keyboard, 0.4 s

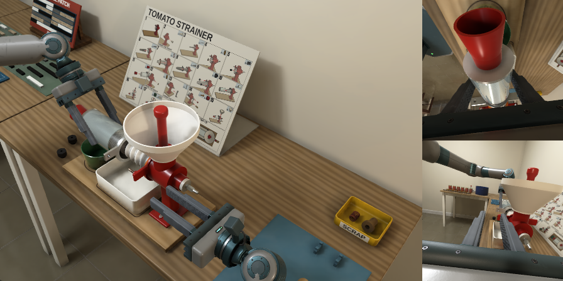R -87 670 596, -76 1 66, 66 0 76, 35. L -274 737 891, 47 79 -40, 65 0 76, 77. Base. Camera 888, 1 65 76, 100 -2 0

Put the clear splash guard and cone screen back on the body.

L> d34 r3 s30 x10
